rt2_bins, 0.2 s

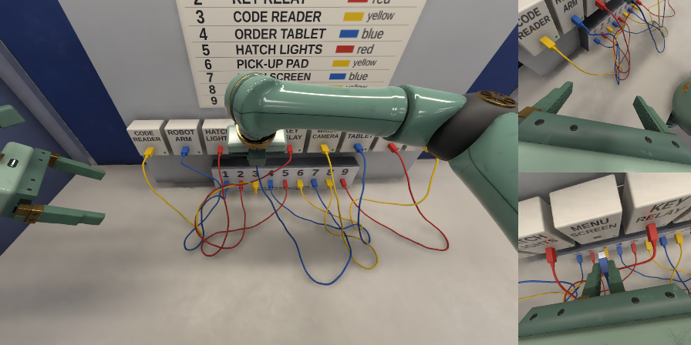R 534 -17 193, 47 -1 -88, -2 -100 0, 14. L 417 287 220, 29 -58 -76, -90 -45 0, 110. Base. Head -3 44. Camera 172 -4 497, 72 -4 -70, -5 -100 0

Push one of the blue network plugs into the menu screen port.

0 137 129 128 128 129 126 255 128 128 128 128 128 128 0 128 128 128 128 128
